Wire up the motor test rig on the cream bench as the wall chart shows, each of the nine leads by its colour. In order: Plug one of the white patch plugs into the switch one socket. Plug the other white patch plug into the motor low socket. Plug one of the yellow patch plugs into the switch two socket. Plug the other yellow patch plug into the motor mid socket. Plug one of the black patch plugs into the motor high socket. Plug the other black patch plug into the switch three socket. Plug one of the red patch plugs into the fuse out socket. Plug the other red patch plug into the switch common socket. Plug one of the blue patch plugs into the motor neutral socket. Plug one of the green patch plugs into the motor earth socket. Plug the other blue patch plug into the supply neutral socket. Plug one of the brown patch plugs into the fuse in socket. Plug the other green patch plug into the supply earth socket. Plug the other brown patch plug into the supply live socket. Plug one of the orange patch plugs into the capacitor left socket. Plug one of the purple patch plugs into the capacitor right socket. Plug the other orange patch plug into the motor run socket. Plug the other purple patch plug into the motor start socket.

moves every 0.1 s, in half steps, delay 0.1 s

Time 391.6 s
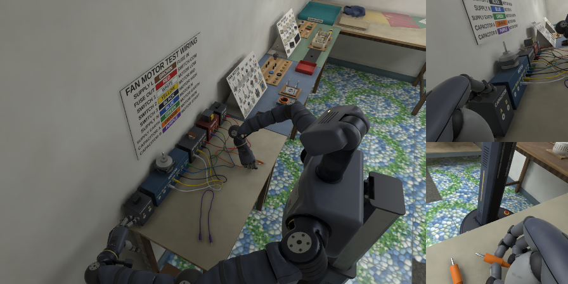C545 R561785496541591510523500403001t518534606i518556608m507544567r490541560l479541554e600705515 L431753379536580548514547413096t515512623i521394624m504394625r487393622l472396602e488711319

R483478497500466500500
R486478497500466500500
R487482495500466500500
R487484495500464500500
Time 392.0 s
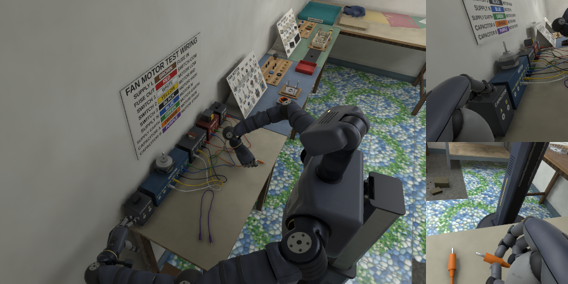C545 R558780496537591520548500412001t518534606i518556608m507544567r490541560l479541554e595705514 L431753379536580548514547413096t515512623i521394624m504394625r487393622l472396602e488711319

R487486495500464500500
R487488495500466500500
R487490495501466499500
R487492493501466499500e472490497
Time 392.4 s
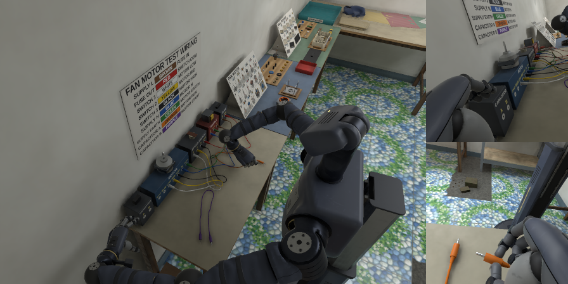C545 R555777495530591529570500428001t518534606i518556608m507544567r490541560l479541554e590705513 L431753379536580548514547413096t515512623i521394624m504394625r487393622l472396602e488711319

R490494493500466500500e470480498
R490496493500464500500e472480499
R490496493500466500500e472482497
R490496493500466500500e472480497
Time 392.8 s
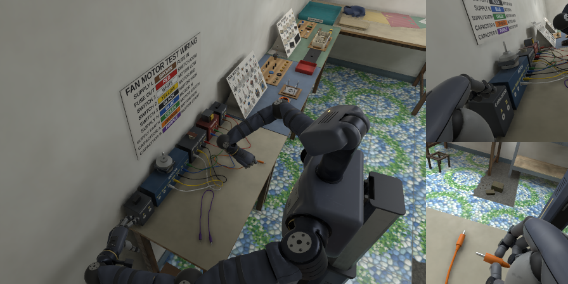C545 R552776494521591536586500449001t518534606i519556608m507544567r490541560l479541554e583702513 L431753379536580548514547413096t515512623i521394624m504394625r487393622l472396602e488712319

R489496491500466500500e470478495
R489496491500466500500e470478495
R489496491500466500500e472478494
R490498493500466500500
